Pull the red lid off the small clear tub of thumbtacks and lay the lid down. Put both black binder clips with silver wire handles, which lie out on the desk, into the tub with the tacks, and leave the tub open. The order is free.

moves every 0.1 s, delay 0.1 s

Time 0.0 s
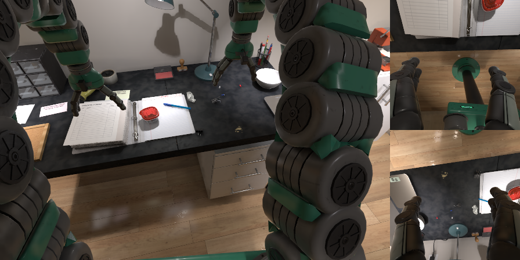C549 R537613412500600500401500486126t500425646i512574647m488574647e547528351 L422618376500600500599500513126t500575645i512426647m488426647e434518322

hold
R495504500501505501500 L502504506500499500500
R487508501503512502500 L506510515500497500500
R478512502506519504500 L510515522500496500500
R472516503508525506500 L512517526500496500500
R469519501508529508500 L512517527501495500500
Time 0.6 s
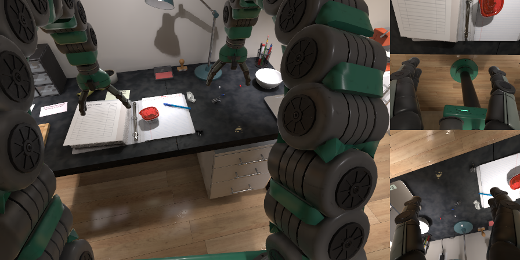C549 R530617413497600506400496507126t500425646i512574647m488574647e545528349 L425622383500600499598500518126t500575645i512426647m488426647e435521328

R467519501508531510500 L513518527501495500500
R466520501508532511500 L513517528501495500500
R466520503507531512500 L512516529501495501500
R466521503506531513500 L512518529501495501500
R466521502506530515500 L512518528501495500500
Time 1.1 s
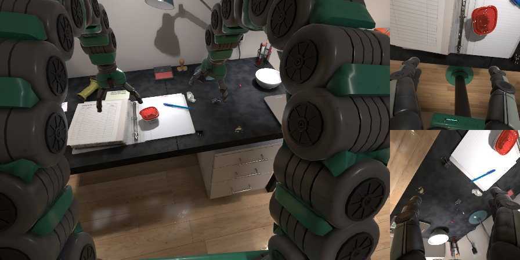C549 R513627414488596524422476557126t500425646i512574647m488574647e539529345 L431632398499600499596501526126t500575645i512426647m488426647e439531342

R466521502506530516500 L512518528501495500500
R466521502505530517500 L512518528501495500500
R466522503504529517500 L512519527501495500500
R466523503504528518500 L512519528501495500500
R466524503503527520500 L512519527501495500500
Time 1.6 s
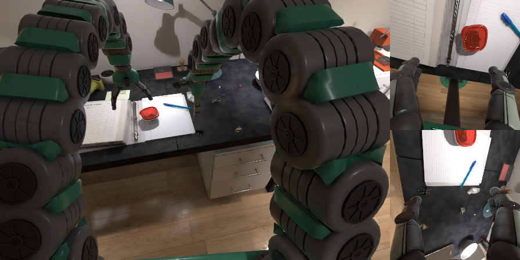C549 R495639416479589541472455585126t500425645i512574647m488574647e527535342 L437642413499600498594502535126t500575645i512426647m488426647e442543356

R467522503503527521500 L512518527501495500500
R466522502502527522500 L512518527501495500500
R466522501502526522500 L511518528501495500500
R465522502502525523500 L510517525501496500500
R465522502502524524500 L508513522502497500500
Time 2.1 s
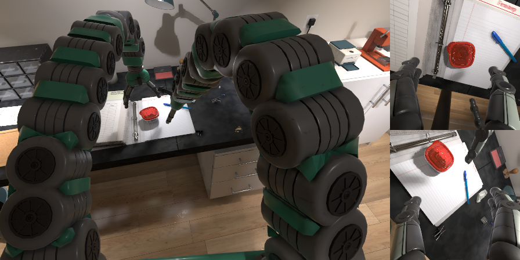C549 R477651417471578556533453582126t500425645i512574647m488574647e515546343 L443651428499600498590502544126t500575645i512426647m488426647e444557369

R466523501501523525500 L505510514501497499500
R468523501500522525500e502538514 L502503506
R470520502500519524500e500538512
R472516503500516522500
R477514502500513519500 L500500500
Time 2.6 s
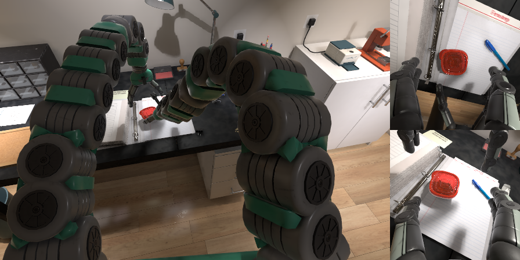C549 R459662418464564568577478560126t500425645i512574647m488574647e513563349 L445654433499600499589501546126t500575645i512426647m488426647e444564373

R483514500500510515500
R490509500501507510500
R495504499
hold
hold
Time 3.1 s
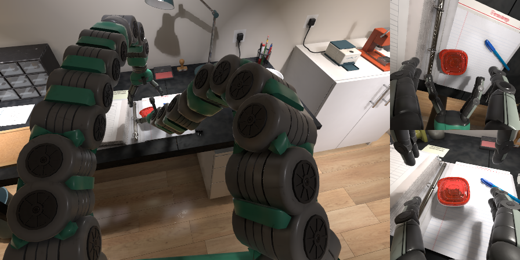C549 R453666419462557573587494549126t500425645i512574647m488574647e515576351 L445654433499600499589501546126t500575645i512426647m488426647e444564373

R499501501 L501501500t500499500i500501500m500501500
R497508506505499501500t500506500i500494500m500494500 L503506498t500494500i500506500m500506500
R495516510510497502500t500512500i500488500m500488500 L505512496t500488500i500512500m500512500
R494522512513497503500t500511500i500489500m500489500 L506514496500499500500t500489500i500511500m500511500
R494523512515497504500i500498500m500498500e493544507 L506513497t500491500i500511500m500511500
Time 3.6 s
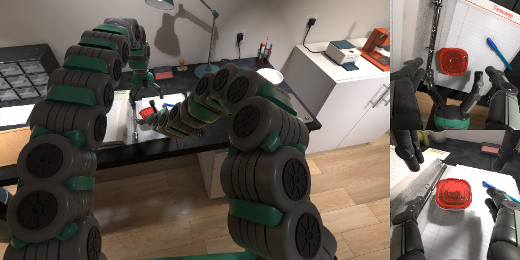C549 R451670422459550577586491551114t500434646i512565647m488565647e515583352 L447658432499600499589501546114t500566646i512435647m488435647e445565373

R495520511513498503500t500504502i500497501m500497501e487535508 L506513496t500493500i500504500m500504500
R496515508510498502500t500496500i500499500m500499500e487526506 L505512496500499500500i500504500m500504500
R498508504506499501500t500500499i500497499m500497499 L503507497t500500501i500504500m500504500
R500503502t500502499i500498499m500498499 Lt500504500i500501500m500501500
Ri500500499m500500499 Lt500499500i500501500m500501500
